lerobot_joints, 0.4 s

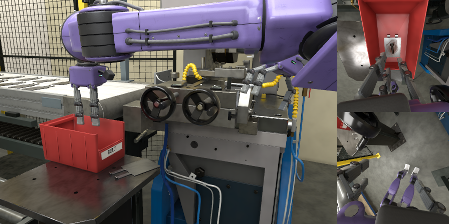R joints 75 57 -45 125 -88 81 -99, 422 3 1089, -5 43 -90, -2 -90 -43, 128. L joints 71 75 -48 61 85 -90 58, 611 518 1034, 1 1 -100, 84 -54 0, 28. Torso joints 506. Camera -241 549 1263, 92 -31 -25, -32 -95 1
{"right_j1.pos": 74.5, "right_j2.pos": 56.5, "right_j3.pos": -45.2, "right_j4.pos": 124.6, "right_j5.pos": -88.0, "right_j6.pos": 81.5, "right_j7.pos": -99.3, "right_grip.pos": 100, "left_j1.pos": 71.4, "left_j2.pos": 75.4, "left_j3.pos": -48.1, "left_j4.pos": 61.0, "left_j5.pos": 85.4, "left_j6.pos": -90.3, "left_j7.pos": 58.3, "left_grip.pos": 22, "t1.pos": 505.7}

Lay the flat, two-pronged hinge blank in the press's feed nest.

{"right_j1.pos": 74.5, "right_j2.pos": 56.5, "right_j3.pos": -45.2, "right_j4.pos": 124.6, "right_j5.pos": -88.0, "right_j6.pos": 81.5, "right_j7.pos": -99.3, "right_grip.pos": 100, "left_j1.pos": 66.9, "left_j2.pos": 81.5, "left_j3.pos": -46.1, "left_j4.pos": 74.5, "left_j5.pos": 89.1, "left_j6.pos": -90.4, "left_j7.pos": 80.9, "left_grip.pos": 53, "t1.pos": 505.6}
